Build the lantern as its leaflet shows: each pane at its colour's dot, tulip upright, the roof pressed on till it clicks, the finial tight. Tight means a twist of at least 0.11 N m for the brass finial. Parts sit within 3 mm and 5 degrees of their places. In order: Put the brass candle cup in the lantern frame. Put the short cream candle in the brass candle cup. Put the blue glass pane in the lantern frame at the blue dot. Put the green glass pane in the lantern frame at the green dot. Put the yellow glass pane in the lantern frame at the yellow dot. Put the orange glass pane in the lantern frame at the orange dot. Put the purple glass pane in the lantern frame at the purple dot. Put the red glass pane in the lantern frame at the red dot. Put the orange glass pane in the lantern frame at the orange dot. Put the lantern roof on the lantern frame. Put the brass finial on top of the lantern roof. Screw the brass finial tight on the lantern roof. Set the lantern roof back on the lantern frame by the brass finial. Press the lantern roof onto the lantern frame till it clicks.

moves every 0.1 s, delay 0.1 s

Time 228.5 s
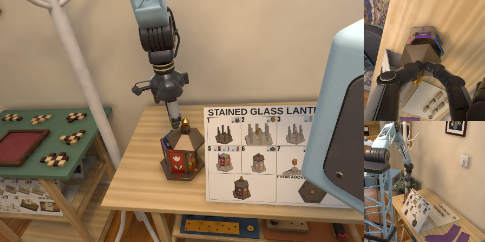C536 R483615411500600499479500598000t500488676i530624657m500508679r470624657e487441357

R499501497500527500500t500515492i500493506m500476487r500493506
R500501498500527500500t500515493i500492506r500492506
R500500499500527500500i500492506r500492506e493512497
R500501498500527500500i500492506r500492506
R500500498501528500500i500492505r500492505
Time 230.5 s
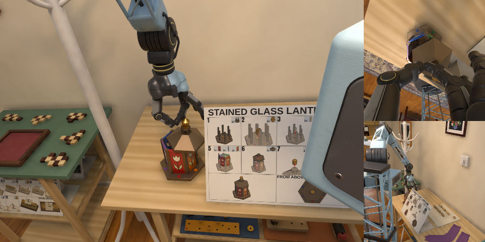C536 R483615410500600500592499540000t500489675i530596676m500506678r470595676e474449342

Rt500483500i500523485m500518500r500522487
Rt500482501i500520486m500522501r500520486
Ri500513490m500523501r500515489
Ri500507494m500517501
Ri500505497m500505500r500505496
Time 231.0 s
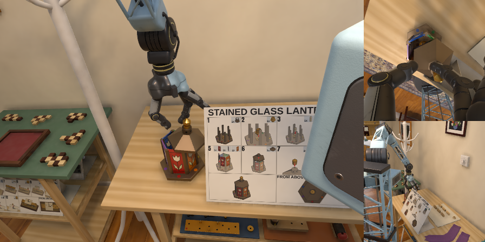C536 R483615410500600500592499540030t500473676i530620661m500526678r470620661e474449342

Rm500498500
hold
R500500498500499500500
R500500499500491500500m500498500
R499501499500480500500
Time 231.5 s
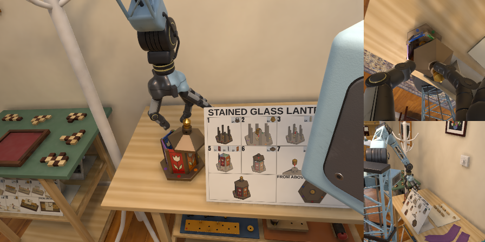C536 R484615410500600500591500541036t500470676i530625657m500529678r470625657e474449342

R499501499500467500500
R500500499500457500500
R500500499500452500500e520494528
R500500499500451500500
R499500499500449500500
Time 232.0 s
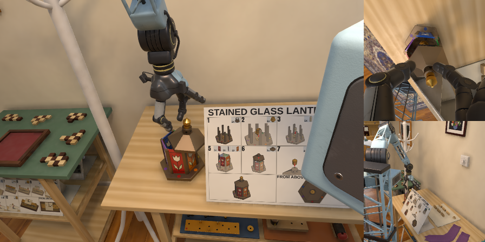C536 R484615410500600500553499585035t500470676i530625657m500528678r470625657e479445348

R498500499499447500500e524495530
R499500498499446500500t500502500m500498501
R499500498500447500500t500505499i500499501m500495499r500499501e524497528
R499500498500454500500t500502500i500501500m500499500r500499500
R499500498500463500500t500504500m500497500
